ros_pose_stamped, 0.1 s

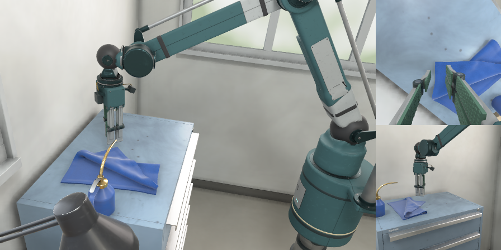R 942 196 80, 0 0 -100, -69 72 0, 44. Camera 550 1191 718, 9 -87 -48, -98 -15 9
pose: {position: {x: 0.9423, y: 0.1961, z: 0.0803}, orientation: {x: -0.375, y: 0.927, z: 0.000, w: 0.001}}
gripper: {position: 0.0442}

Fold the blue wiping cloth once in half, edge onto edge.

pose: {position: {x: 0.9411, y: 0.1980, z: 0.0500}, orientation: {x: -0.372, y: 0.928, z: 0.000, w: 0.000}}
